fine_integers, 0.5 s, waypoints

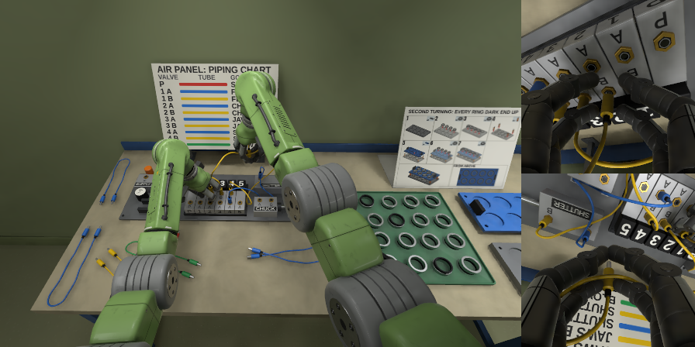R 713 31 209, 20 7 -98, -37 93 -1, 0, tips 18 -5 147, 18 6 148, -18 12 147, -18 -13 147. L 676 181 72, 29 -20 -94, 45 89 -6, 17, tips 18 17 147, 18 -16 146, -18 -17 146, -18 16 147. Base. Head 0 46. Camera 116 2 741, 70 0 -72, 0 -100 0
71341,3127,20900,-5556,28774,475,0,1810,-503,14712,1842,637,14765,-1842,1162,14679,-1842,-1254,14666,67551,18058,7232,6289,27344,-1900,1707,1835,1658,14658,1842,-1648,14639,-1842,-1699,14631,-1842,1634,14650,0,0,0,5,7979

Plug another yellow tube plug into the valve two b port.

71365,3110,20886,-5557,28776,474,0,1809,144,14414,1842,-400,14278,-1842,302,14363,-1842,-385,14354,67152,18068,7823,6414,28804,-644,1710,1835,1689,14663,1842,-1634,14643,-1842,-1711,14627,-1842,1723,14723,-5,-9,-3,5,7986
